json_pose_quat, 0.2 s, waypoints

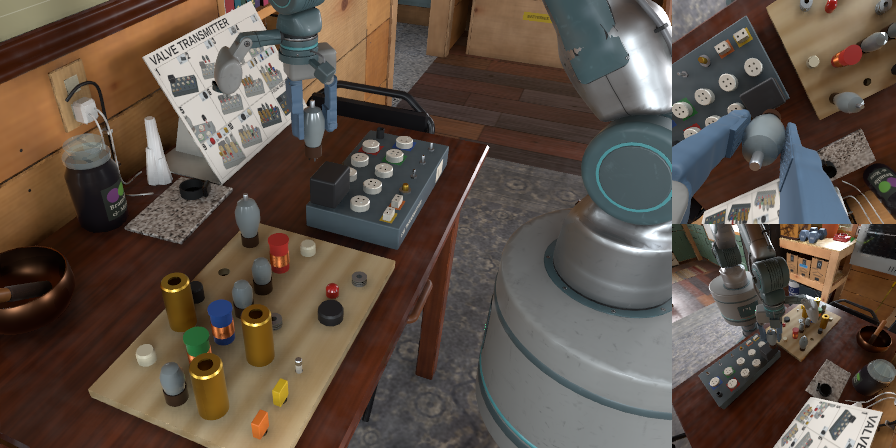R 596 -38 199, 0 1 -100, 53 85 1, 42. Camera -32 693 696, 48 -64 -59, -80 -60 0
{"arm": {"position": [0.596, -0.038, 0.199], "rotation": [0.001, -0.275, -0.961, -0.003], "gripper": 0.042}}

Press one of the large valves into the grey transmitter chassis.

{"arm": {"position": [0.595, -0.104, 0.193], "rotation": [0.000, -0.276, -0.961, 0.001], "gripper": 0.033}}
